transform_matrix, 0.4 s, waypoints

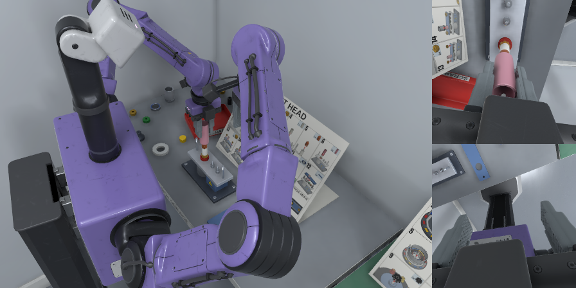R 341 -110 444, 0 0 -100, 0 -100 0, 94. L 359 199 197, 0 0 -100, -100 -7 0, 28. Base. Camera 24 -636 1014, 29 65 -70, 91 -41 0
right matrix: 1.000 0.002 0.002 0.341 0.002 -1.000 0.001 -0.110 0.002 -0.001 -1.000 0.444; gripper: 0.094
left matrix: 0.074 -0.997 0.002 0.359 -0.997 -0.073 0.001 0.199 -0.001 -0.002 -1.000 0.197; gripper: 0.028
base: 0.000 0.000 0.000

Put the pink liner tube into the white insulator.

left matrix: 0.074 -0.997 0.002 0.359 -0.997 -0.074 0.001 0.199 -0.001 -0.002 -1.000 0.190; gripper: 0.001
